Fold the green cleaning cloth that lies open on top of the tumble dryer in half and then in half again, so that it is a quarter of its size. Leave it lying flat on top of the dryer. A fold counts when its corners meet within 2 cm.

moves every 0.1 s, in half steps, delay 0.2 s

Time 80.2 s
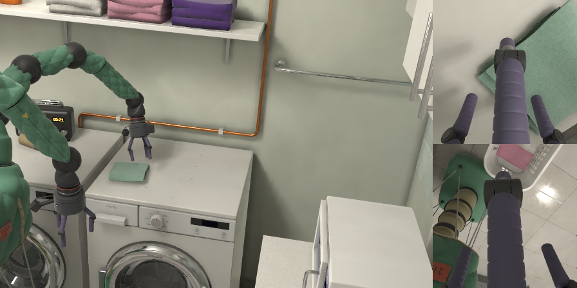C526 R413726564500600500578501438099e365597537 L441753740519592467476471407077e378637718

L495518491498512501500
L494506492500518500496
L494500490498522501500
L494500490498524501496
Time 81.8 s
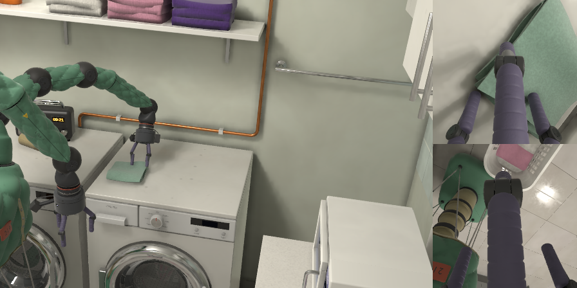C526 R413726564500600500578501438099e365597537 L440757737495587451463452420068e387656720

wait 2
L500494503502490496504
L502492506503480495507
L502480509506474492500
L499468508508476491511
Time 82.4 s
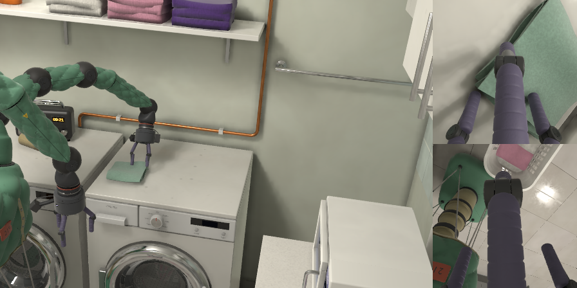C526 R413726564500600500578501438099e365597537 L441757737497587451464453419068e387656720

L499450511515482490500
L497440515521486490513
L497434521529492494500
L495432528534500500507
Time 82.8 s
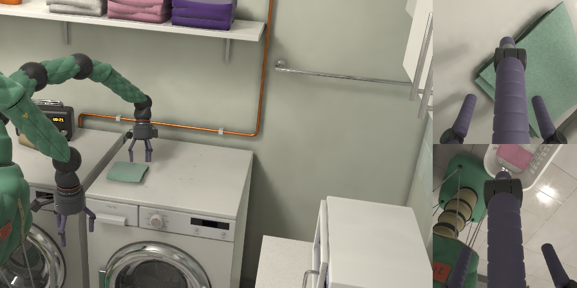C526 R413726564500600500578501438099e365597537 L441753739507589456472459413081e383648720

L493434532538506505500
L492434538540510508506
L492436538542510509500
L492438538542510509504
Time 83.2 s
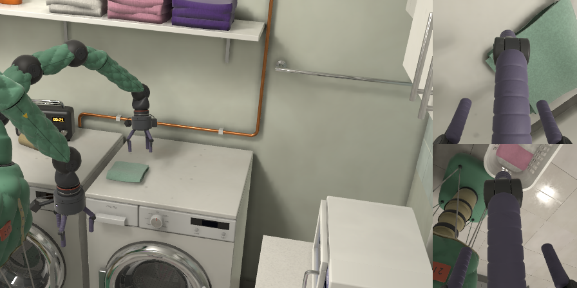C526 R413726564500600500578501438099e365597537 L440743744507596472473475407094e379635716

L493444532538510508500
L493452526531508506500
L496468517521506503500
hold
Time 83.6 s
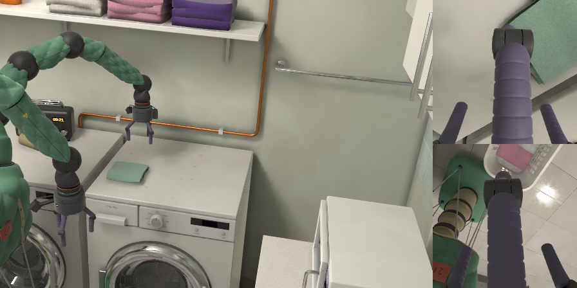C526 R413726564500600500578501438099e365597537 L440734750502600494468494405102e378626712

L497490503
hold
hold
hold
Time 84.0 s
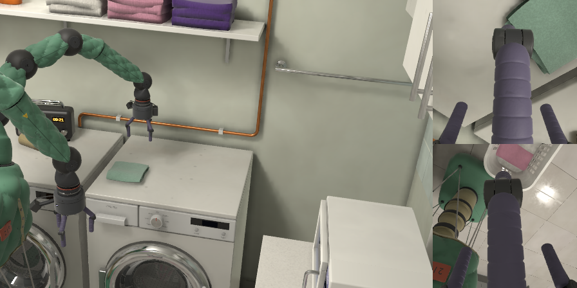C526 R413726564500600500578501438099e365597537 L439731751500600500467500406102e377623710

hold
hold
hold
hold
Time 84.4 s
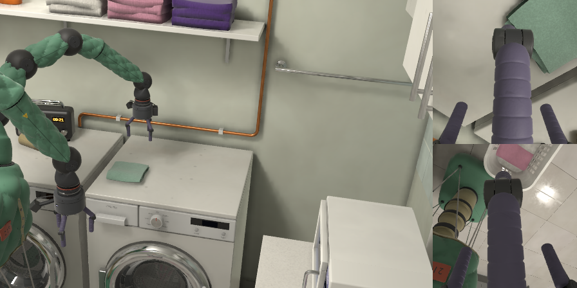C526 R413726564500600500578501438099e365597537 L439731751500600500467501406102e377623710

hold
hold
hold
hold
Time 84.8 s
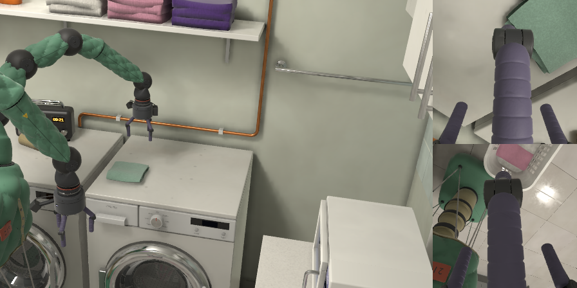C526 R413726564500600500578501438099e365597537 L439731751500600500467500406102e377623710

done
